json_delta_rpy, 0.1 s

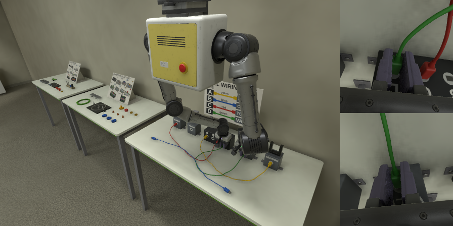R 295 -208 54, 19 0 -98, -3 100 0, 15. L 294 -63 55, 19 1 -98, -2 100 1, 15. Base. Camera -674 -573 876, 61 64 -47, 70 -72 -6

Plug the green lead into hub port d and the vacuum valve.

{"right": {"position": {"x": 4.1, "y": 0.6, "z": 0.7}, "grip": 0.00}, "left": {"position": {"x": 4.1, "y": 0.1, "z": 1.1}, "grip": 0.00}}
